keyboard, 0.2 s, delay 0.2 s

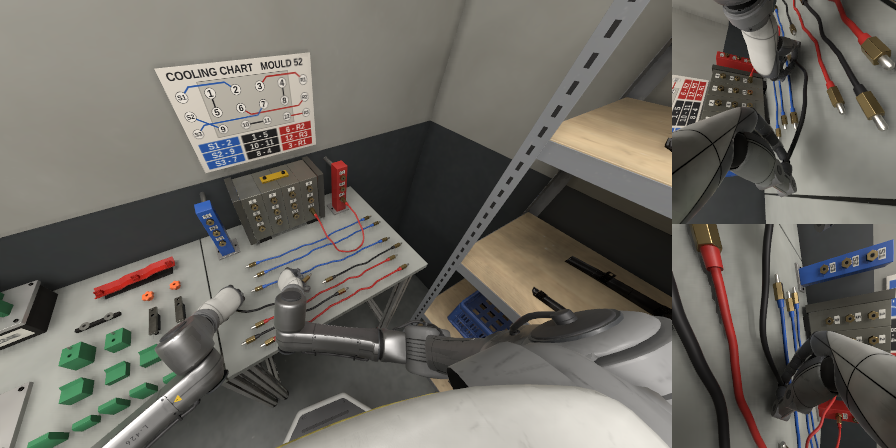R -114 705 388, 42 77 49, -74 -3 67, 0, tips 18 40 122, 19 62 124, 7 47 75, -11 44 67. L -330 653 289, -52 77 37, -58 0 -82, 0, tips 18 -40 123, 19 -62 124, 7 -48 69, -11 -46 61. Base. Camera 712, 0 72 69, 100 0 0

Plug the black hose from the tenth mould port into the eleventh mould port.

R> r15 w7 k1 q4 l1 thumb -1 0 0 middle 0 0 -1 ring 0 0 -2 L> d2 r2 w7
